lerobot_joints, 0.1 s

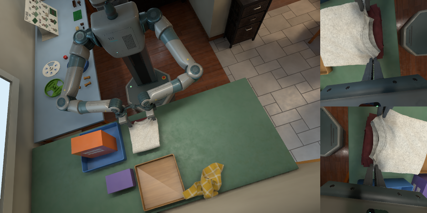R joints 73 32 -83 109 65 -90 -16, 602 -116 71, 20 0 -98, 98 3 20, 6. L joints 72 24 -81 104 67 -94 -11, 596 62 71, 14 0 -99, -99 -3 -14, 4. Torso joints 689. Base. Camera 1035 206 1244, -40 -6 -91, 21 97 -16
{"right_j1.pos": 72.9, "right_j2.pos": 31.5, "right_j3.pos": -82.6, "right_j4.pos": 109.2, "right_j5.pos": 64.5, "right_j6.pos": -90.2, "right_j7.pos": -15.5, "right_grip.pos": 5, "left_j1.pos": 72.3, "left_j2.pos": 24.1, "left_j3.pos": -81.1, "left_j4.pos": 104.4, "left_j5.pos": 66.5, "left_j6.pos": -93.5, "left_j7.pos": -10.7, "left_grip.pos": 3, "t1.pos": 689.5, "forward.pos": 0.0, "left.pos": 0.0, "turn_left.pos": 0.0}

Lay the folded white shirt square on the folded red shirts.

{"right_j1.pos": 73.1, "right_j2.pos": 31.4, "right_j3.pos": -82.2, "right_j4.pos": 108.9, "right_j5.pos": 65.6, "right_j6.pos": -90.7, "right_j7.pos": -15.4, "right_grip.pos": 4, "left_j1.pos": 72.5, "left_j2.pos": 23.9, "left_j3.pos": -80.9, "left_j4.pos": 104.4, "left_j5.pos": 67.1, "left_j6.pos": -94.0, "left_j7.pos": -10.6, "left_grip.pos": 0, "t1.pos": 689.1, "forward.pos": -0.1, "left.pos": 0.2, "turn_left.pos": 0.0}
